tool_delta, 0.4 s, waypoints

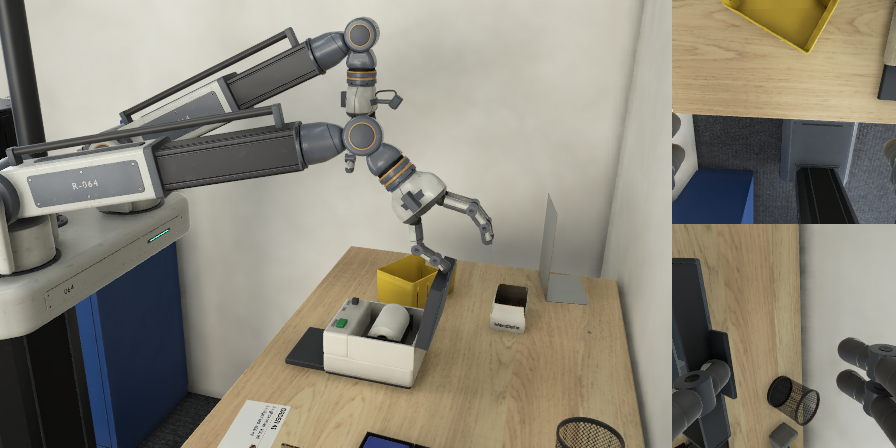R 208 393 954, 67 71 -22, 67 -70 -23, 70, tips 0 -44 145, 12 43 147, -12 43 147. L 52 325 1292, 0 100 0, -32 0 -95, 126, tips 0 75 145, 12 -74 147, -12 -74 147. Camera 632, 0 34 94, 100 0 0

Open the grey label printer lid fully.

R499501496499500500499t500501500i500501500m500501500 L500501501
